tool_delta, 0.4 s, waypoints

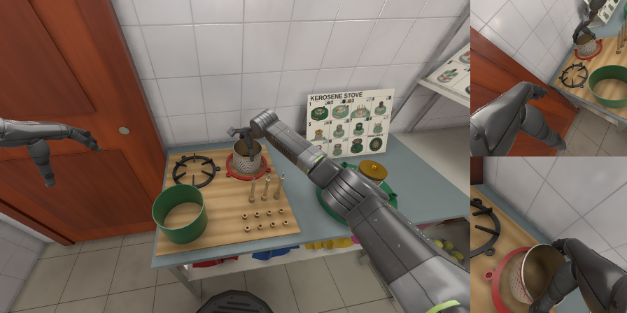R 51 525 570, 0 100 0, -26 0 97, 96, tips 16 -23 118, 21 112 121, 4 111 123, -12 107 121, -28 104 102. L -383 319 295, 0 100 0, -34 0 -94, 96, tips 15 12 123, 21 -106 124, 4 -106 125, -13 -107 122, -28 -104 102. Base. Head 5 45. Camera 631, 0 71 70, 100 0 0

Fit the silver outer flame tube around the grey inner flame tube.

R497498476501500500500t497509503i500485505m500487503r500496501l500498501 L500500500t500500500i500500500
